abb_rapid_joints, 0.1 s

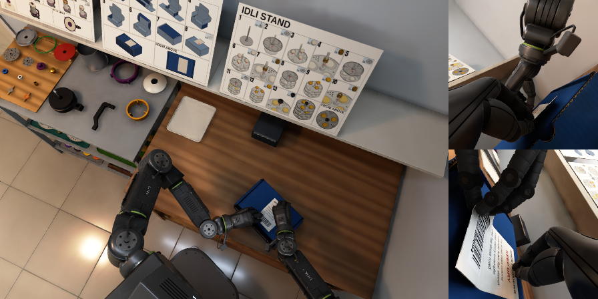R joints 86 38 -117 109 -10 -29 72, 546 -25 886, 57 14 -81, 36 85 39, 0, tips 10 38 104, 17 43 106, 3 42 105, -11 43 102, -24 44 92. L joints 66 39 -114 126 141 67 -74, 450 5 891, 62 -35 -70, -61 34 -72, 0, tips 12 -33 104, 18 -42 105, 3 -47 105, -10 -39 102, -23 -41 92. Torso joints 704. Base. Camera 223 -40 2122, 25 26 -93, 71 -71 0
T_ROB_R: MoveAbsJ [86.0,38.3,-116.7,109.4,-10.0,-29.1,72.0], vmax, fine, tool0;
T_ROB_R: g_MoveTo 0.0;
T_ROB_R: Set_thumb [10.4,38.2,103.6];
T_ROB_R: Set_index [17.4,42.9,105.7];
T_ROB_R: Set_middle [2.8,42.2,105.5];
T_ROB_R: Set_ring [-10.7,42.5,102.4];
T_ROB_R: Set_little [-23.7,44.2,91.9];
T_ROB_L: MoveAbsJ [66.3,39.2,-113.8,126.2,140.8,66.7,-74.0], vmax, fine, tool0;
T_ROB_L: g_MoveTo 0.0;
T_ROB_L: Set_thumb [12.2,-33.3,103.8];
T_ROB_L: Set_index [17.6,-41.7,104.7];
T_ROB_L: Set_middle [2.9,-46.8,105.3];
T_ROB_L: Set_ring [-10.1,-38.5,101.9];
T_ROB_L: Set_little [-22.7,-40.8,91.6];
Set_torso [704.0];
Set_base [0.0,0.0,0.0];

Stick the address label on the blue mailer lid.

T_ROB_R: MoveAbsJ [86.2,38.2,-116.7,109.3,-9.6,-29.1,71.8], vmax, fine, tool0;
T_ROB_R: Set_thumb [13.2,46.3,100.6];
T_ROB_R: Set_index [16.8,36.8,104.0];
T_ROB_R: Set_middle [3.3,38.9,103.9];
T_ROB_R: Set_little [-23.6,44.2,91.9];
T_ROB_L: MoveAbsJ [66.4,39.2,-113.7,126.0,140.9,66.6,-73.9], vmax, fine, tool0;
T_ROB_L: Set_thumb [13.2,-39.8,101.7];
T_ROB_L: Set_index [16.8,-36.6,102.6];
T_ROB_L: Set_middle [3.1,-45.4,104.1];
T_ROB_L: Set_ring [-10.2,-39.2,102.3];
T_ROB_L: Set_little [-22.7,-41.3,91.6];
Set_base [-0.1,0.0,0.0];
